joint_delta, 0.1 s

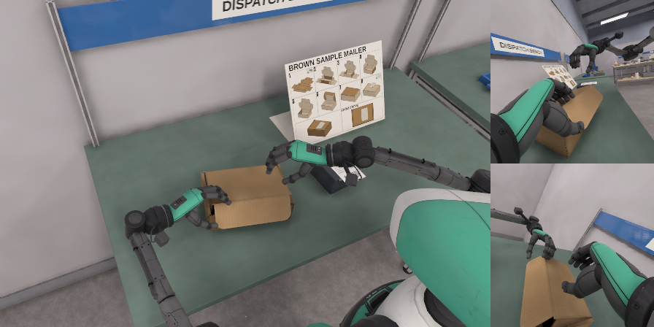R joints 46 60 -45 121 71 -32 9, 492 -70 1081, 28 48 -83, 63 56 53, 39, tips 15 20 125, 21 74 126, 4 74 125, -12 75 122, -27 76 109. L joints 44 20 -17 59 109 -91 -56, 516 95 995, -33 -71 -62, -34 71 -62, 55, tips 15 -12 124, 21 -82 125, 4 -82 125, -12 -82 121, -28 -84 109. Torso joints 312. Base. Camera 31 397 1834, 53 -41 -74, -55 -84 7

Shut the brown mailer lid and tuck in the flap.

R504502504499493488513501t500500500i500499500m500499500r500500500l500499500 L500500500500500500501501t500500500i500500500m500499500r500501500l500500500 B500500500
